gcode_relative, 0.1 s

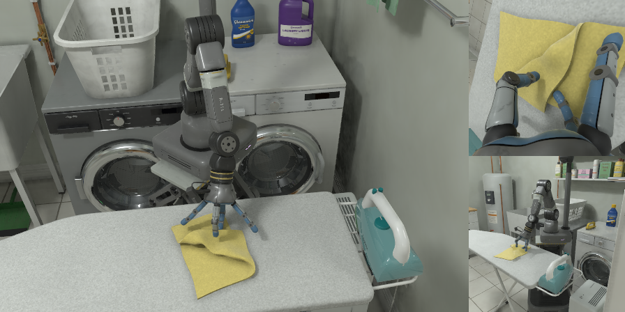R 302 -257 917, 23 -44 -87, -41 76 -50, 35, tips 0 -24 123, 93 0 111, 0 25 123, -96 0 108. Camera 891 -880 1816, -51 61 -61, 78 63 -3

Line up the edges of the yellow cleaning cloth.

G91 G1 X5.2 Y0.6 Z-0.2 A0.0 B0.0 C0.0 S35.1
